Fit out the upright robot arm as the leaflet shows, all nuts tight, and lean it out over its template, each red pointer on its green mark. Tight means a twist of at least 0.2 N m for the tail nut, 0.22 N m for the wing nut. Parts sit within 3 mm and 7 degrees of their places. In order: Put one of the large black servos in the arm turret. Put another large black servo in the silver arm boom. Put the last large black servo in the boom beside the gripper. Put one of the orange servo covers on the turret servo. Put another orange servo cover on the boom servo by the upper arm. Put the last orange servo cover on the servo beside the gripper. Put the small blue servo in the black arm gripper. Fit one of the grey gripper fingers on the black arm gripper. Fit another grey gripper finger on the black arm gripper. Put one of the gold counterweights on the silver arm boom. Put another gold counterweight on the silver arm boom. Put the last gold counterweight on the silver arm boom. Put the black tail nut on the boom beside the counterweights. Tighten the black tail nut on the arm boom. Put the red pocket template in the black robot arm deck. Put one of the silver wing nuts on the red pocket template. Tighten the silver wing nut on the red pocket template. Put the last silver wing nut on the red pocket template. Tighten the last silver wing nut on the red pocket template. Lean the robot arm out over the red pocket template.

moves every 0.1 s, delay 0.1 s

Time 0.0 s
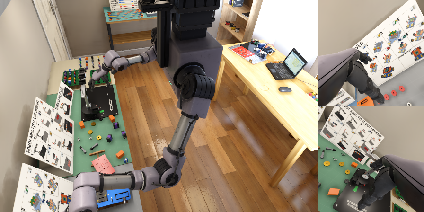C544 R406726521500600500404500472096t515488623i526605624m505606625r484606622l460602603e499690570 L417726314500600500596500528096t515512623i526395624m505394625r484394622l460398603e509699357

hold
R500498500 L500498500
R500491500e500492500 L500491500e500491500
R500483500e500483499 L500483500e500482500
R499476500e500476501 L499476500e500477500
R500473500e498472505 L500473500e499477499
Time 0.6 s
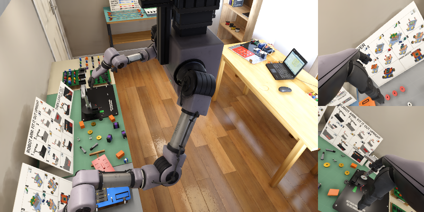C544 R406721521500600500404500472096t515488623i526605624m505606625r484606622l460602603e499686570 L417721314500600500596500528096t515512623i526395624m505394625r484394622l460398603e509696357

R500474500e498473505 L500474500e499477499
R500478500e499478501 L500478500e500479500
R500480500e500480499 L500480500e500479500
R500480500e500480499 L500480500e500479500
R500480500e501480498 L500480500e500479500
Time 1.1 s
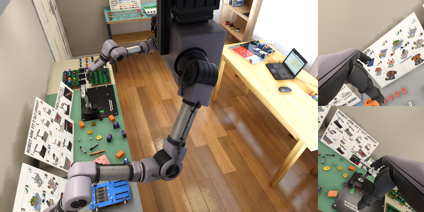C544 R406708521500600500404500472096t515488623i526605624m505606625r484606622l460602603e498673571 L417708314500600500596500528096t515512623i526395624m505394625r484394622l460398603e509684356

R500486500e504486494 L500486500e501481502
R500494500
hold
hold
hold
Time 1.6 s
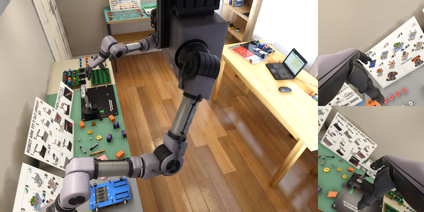C544 R406703521500600500404500472096t515488623i526605624m505606625r484606622l460602603e499667569 L418704314500600500596500528096t515512623i526395624m505394625r484394622l460398603e509677357

hold
R498495492497501502500 L500499500
R495490483494502505500
R493484473491503509500
R491478466488504511500
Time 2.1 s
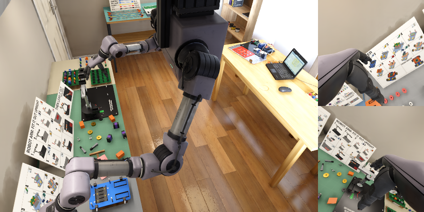C544 R404701516495600494404494474096t515488623i526605624m505606625r484606622l460602603e500670567 L417703314500600500596500528096t515512623i526395624m505394625r484394622l460398603e509677357

R489475463486505512500
R489474465486505511500
R492475469487505510500
R494477475488505509500
R495481480490504507500
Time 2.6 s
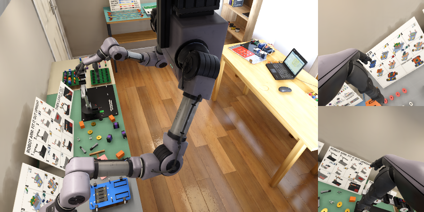C544 R399687498474593472405470487096t515488623i526605624m505606625r484606622l460602603e502686544 L417703314500600500596500528096t515512623i526395624m505394625r484394622l460398603e509677357

R496484484492503505500
R497488488494503504500
R498493493496502503500
R499496496
R500499499499500500500
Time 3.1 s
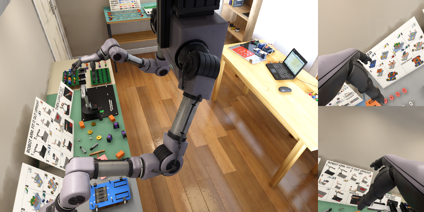C544 R397680490466586463408462496096t515488623i526605624m505606625r484606622l460602603e503691529 L418703314500600500596500528096t515512623i526395624m505394625r484394622l460398603e509677357

R500500500
hold
hold
Lr500502500
Lr502520501l502508504
Lr504552487l508536505
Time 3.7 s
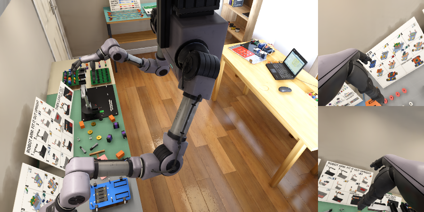C544 R397680490466586462408462496096t515488623i526605624m505606625r484606622l460602603e503691529 L417703314500600500596500528096t515512623i526395624m505394625r484394622l460398603e509677357

Lr505562457l512560485
Lr503542447l510553458
Lr500515460l505527455
Ll501505473
Lr500500495l500499490
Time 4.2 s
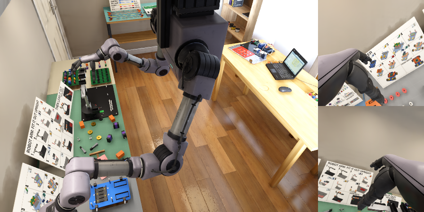C544 R397680490466586462408462496096t515488623i526605624m505606625r484606622l460602603e503691529 L417703314500600500596500528096t515512623i526395624m505394625r489460572l473463571e509677357

Ll500500496 B500499499
Ll500500497 B499492491
Lr500500499 B498479477
B496464460
B494451446
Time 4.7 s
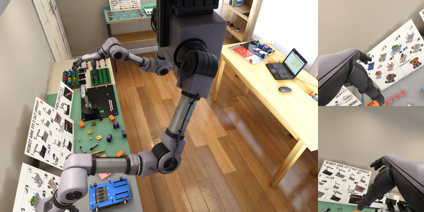C544 R398680497465586463408462499096t515488623i526605624m505606625r484606622l460602603e504691533 L413703320500600500597500525096t515512623i526395624m505394625r489460567l473463560e506677361

B493443438
B493442436
B492442436
B493449443
B495459455
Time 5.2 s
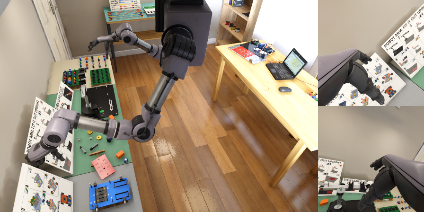C544 R406680555458586472410462519096t515488623i526605624m505606625r484606622l460602603e519691566 L382703379500600500600500503096t515512623i526395624m505394625r489460566l473463560e482677398

B497473470
B499488486
hold
hold
hold
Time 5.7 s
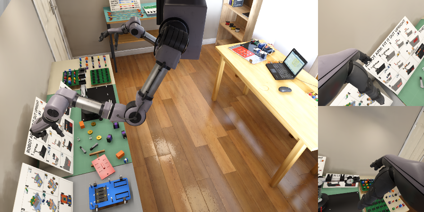C544 R415680579455586476412462528096t515488623i526605624m505606625r484606622l460602603e527691580 L374703406500600500600500494096t515512623i526395624m505394625r489460566l473463560e475677415

hold
hold
L506502507500501500500t500499500i500501500m500501500
L513505516500502500500t500496501i500504501m500505500
L521508525500504500500t500492501i499507501m500508500
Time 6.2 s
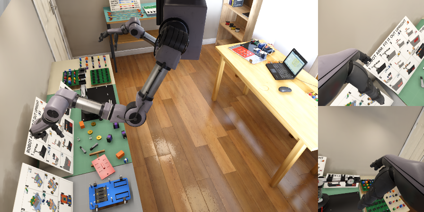C544 R414680578455586476412462528096t515488623i526605624m505606625r484606622l460602603e527691579 L375703406500600500600500493096t515512623i526395625m505394625r489460566l473463560e476677415

L525509530500507500500t500490501i499510501m500510500
L531512536500510500500t500489500i499511500m500511500
L534515540500511499500t500489500i499510500m500511500
L534514541501510499500t500489500i499510500m500511500
L532510540501508500500t500489500i499510500m500511500
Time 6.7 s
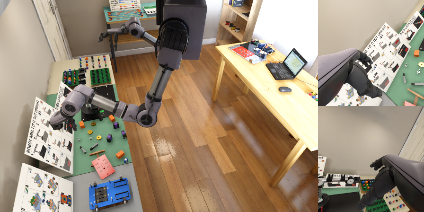C544 R414680578455586476412462528096t515488623i526605624m505606625r484606622l460602603e527691579 L389709423500600499598500480073t515498624i524410626m505409625r489460566l473463560e489686422

L528508535500506500500t500494500i499510500m500511500
L525508533500504499500t500496500i500503500m500505500
L519506527501503499500t500496500i500504500m500504500
L514504523
L509504516500502500500t500498500
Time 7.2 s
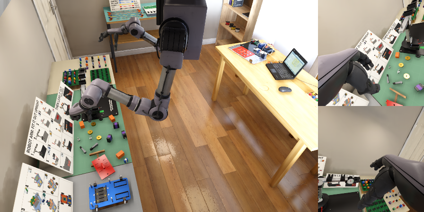C544 R414680579455586476412462528096t515488623i526605624m505606625r484606622l460602603e527691579 L403713442500600500595500470051t515487624i523420626m505421625r489460566l473463560e501692439

L505503511t500490499i500506499m500506499r500499498l500499498
L502502505t500499500i500500499m500499500r500499500l500499500
L501501504i500499500m500499500r500500501
Ll500500501
hold
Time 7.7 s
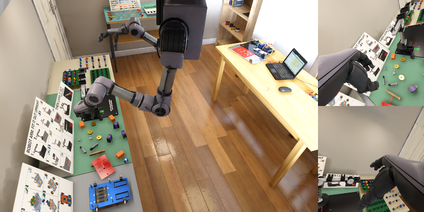C544 R414680578455586476412462528096t515488623i526605624m505606625r484606622l460602603e527691579 L405715447500600500595500468044t515482624i523424625m505424625r489460566l473462559e503693446

L500500500
hold
hold
L505495493499503501500
L510493486498506503500
L514506480496509505500
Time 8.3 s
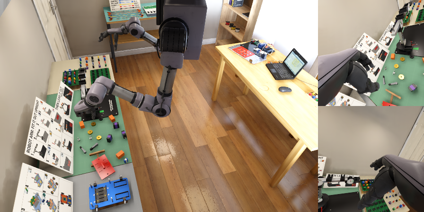C544 R414680579455586476412462528096t515488623i526605624m505606625r484606622l460602603e527691579 L407713446498600499594501466046t515484624i523423625m505423625r489460566l473462559e504693444

L514524480494511506500
L510538487494512506500
L504542497495511506500
L501539502495509505500
L500532503496507504500
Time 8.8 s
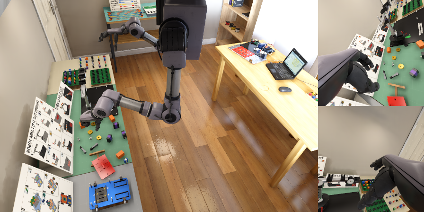C544 R414680578455586476412462528096t515488623i526605624m505606625r484606622l460602603e527691579 L411729439487599490585506448046t515484624i523423625m505423625r489460566l473462559e515693434

L501524501497506503500
L502518499497504502500
L502509498
hold
L500500500
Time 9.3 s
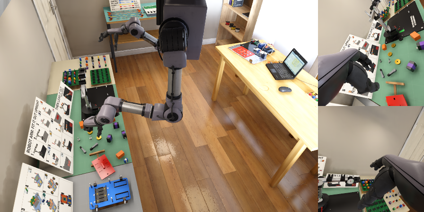C544 R414680579455586476412462528096t515488623i526605624m505606625r484606622l460602603e527691579 L412739439483598487581506441046t515484624i523423625m505423625r489460566l473462559e518693436

hold
B499500499
B496497491
B489490476
B481483458
B474477444
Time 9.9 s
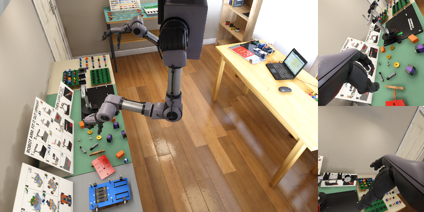C544 R421680586454586478413462532096t515488623i526605624m505606625r484606622l460602603e531691580 L412738447482598487578506438046t515484624i523423625m505423625r489460566l473462559e518693437

B470474435
B468473431
B470475434
B473478442
B480483456
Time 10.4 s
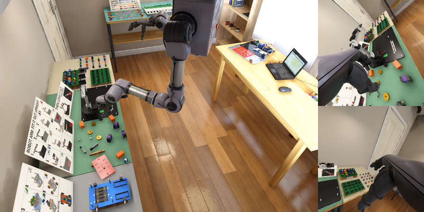C544 R461680620450586489423462551096t515488623i526605624m505606625r484606622l460602603e566691589 L420739488480598492561506421046t515484624i523423625m505423625r489460566l473462559e520693453

B487489472
B495495488
hold
hold
hold
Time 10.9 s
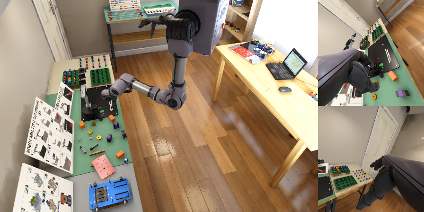C544 R474680628449586493427462557096t515488623i526605624m505606625r484606622l460602603e581691590 L423738499479598493556506417046t515484624i523423625m505423625r489460566l473462559e522693459

hold
hold
L502511495498504502500
L503522489496508505500
L504533483494513509500
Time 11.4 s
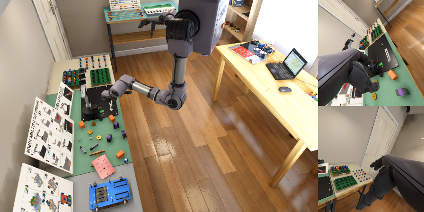C544 R474680628450586493427462557096t515488623i526605624m505606625r484606622l460602603e580691590 L424741497477597492552505415046t515484624i523423625m505423625r489460566l473462559e522693458

L504537481492515511500
L505536484493513509500
L505531488494510506500
L503522493496506504500
L502515498498503502500
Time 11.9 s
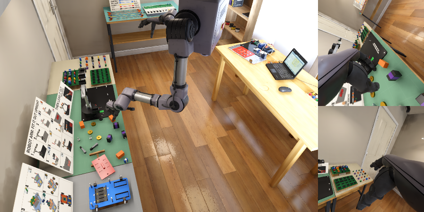C544 R474680628450586493427462557096t515488623i526605624m505606625r484606622l460602603e580691590 L425759489461591488532501405046t515484624i523423625m505423625r489460566l473462559e524692453

L501508501
L501504501
L500501500500500501500
hold
hold
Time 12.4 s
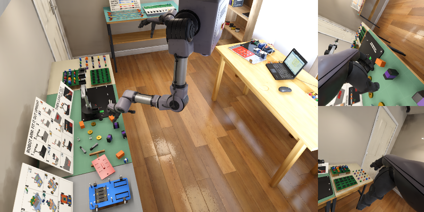C544 R474680628450586493427462557096t515488623i526605624m505606625r484606622l460602603e580691590 L426762489459591487530500405046t515484624i523423625m505423625r489460566l473462559e525692453

hold
L505508501500501499500
L509517501500502499500
L510524501499502500500
L507526501
L503525500500501500500
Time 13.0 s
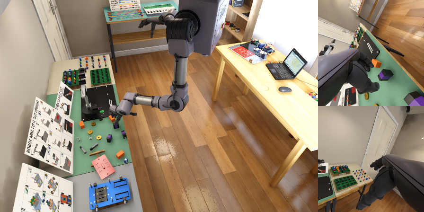C544 R474680628450586493427462557096t515488623i526605624m505606625r484606622l460602603e580691590 L429768489460591488528500404046t515484624i523423625m505423625r489460566l473462559e525692455

L499520499t500498500i500502500m500502500
L497514498t500494500i500505500m500505500
L498510499
L499505499t500495500i500505500m500505500
Lt500499500i500501500m500501500
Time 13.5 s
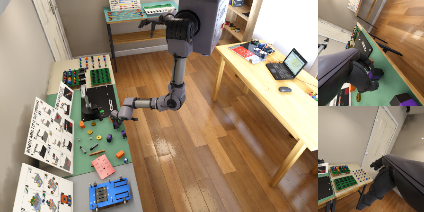C544 R474680628450586493427462557096t515488623i526605624m505606625r484606622l460602603e580691590 L429778489460591488528500404038t515480624i523427625m505427625r489460566l473462559e521693457

Lt500493499i500504499m500503499r500500499l500500499
Lt499500500i500502500m500501500l500501500
Lt500497500i500505500m500504500
Lt500496501i499507501m500507501l500500501
Lt500492500i500505500m500510500r500500501
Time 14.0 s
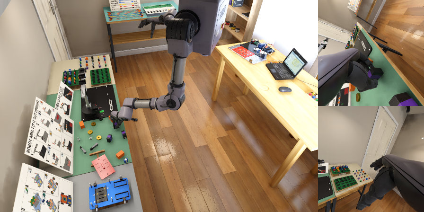C544 R474680628450586493427462557096t515488623i526605624m505606625r484606622l460602603e580691590 L429778489460591488528500404030t515476624i522431625m505431625r489460566l473463559e521693457

Lt500496500i499506500m500505500
Lt500495500i500500499m500504500
Lt500496499i500503499m500502499
Lt501486496i499507498m500507497r500500497l500500498
Lt502477491i499513496m500511494
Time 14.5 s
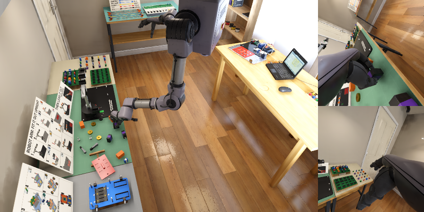C544 R474680628450586493427462557096t515488623i526605624m505606625r484606622l460602603e580691590 L429778489460591488528500404018t515470625i522436625m505438626r489460566l473462560e521693457

Lt503476491i499513496m500512495r500500497l500500497
Lt503476491i499514496m500513495r500500497
Lr500500497l500500498
Li499514495m500513494r500500497l500500498
Lt503477491i499513495m500512494r500500497l500500498
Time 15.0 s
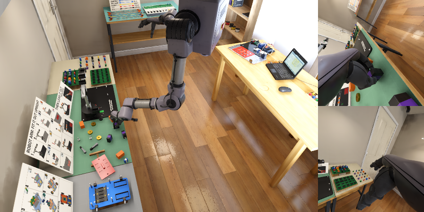C544 R474680628450586493427462557096t515488623i526605624m505606625r484606622l460602603e580691590 L429778489460591488528500404014t515468624i522438626m505439625r489460562l473462557e521693457

Lt502479493i499512496m500511495l500500498
L500499500t502481493i499510496m500510495r500499497l500499498
L500492500m500510496l500499498
L498485501t502481494i499510497m500509496l500499498
L490478505501500501500t502480493i499510497m500510496r500499499l500499498
